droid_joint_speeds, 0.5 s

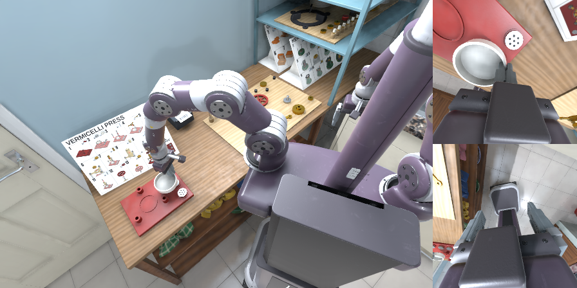R joints -24 22 20 112 0 26 24, 370 -49 244, 0 0 -100, 0 -100 0, 94. L joints 99 40 46 72 1 22 -10, -2 585 90, 1 0 -100, 100 1 1, 5. Torso joints 830. Base. Camera -340 94 948, 51 34 -79, 42 -90 -12

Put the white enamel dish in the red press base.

[0.00, 0.00, 0.00, 0.00, 0.00, 0.00, 0.00, 0.00, 0.33, 0.61, -0.42, -0.63, 0.03, 0.44, 0.06, 1.00, 0.000, 0.000, 0.000, 0.000]
